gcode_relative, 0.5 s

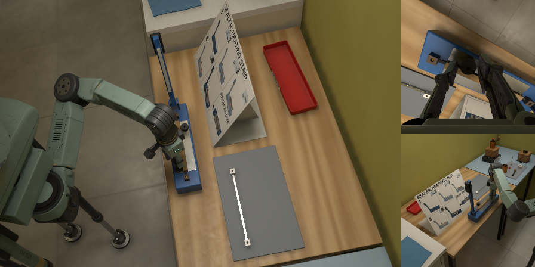R 534 237 92, 0 0 -100, -76 65 0, 38. Base. Camera 891 -338 1351, -20 46 -86, 97 21 -12

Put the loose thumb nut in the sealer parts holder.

G91 G1 X0.2 Y0.2 Z-1.0 A0.0 B-0.1 C-46.2 S37.6
